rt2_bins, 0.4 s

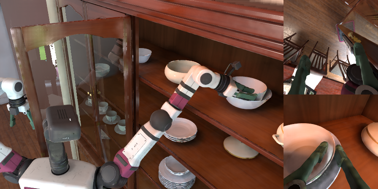R 286 -706 393, 20 -91 -37, -98 -15 -14, 15. L 271 287 141, 0 0 -100, 0 -100 0, 100. Camera -611 -425 851, 87 14 -48, 16 -99 1

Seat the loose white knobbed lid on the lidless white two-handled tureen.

0 127 134 141 118 126 126 209 128 128 128 128 128 128 0
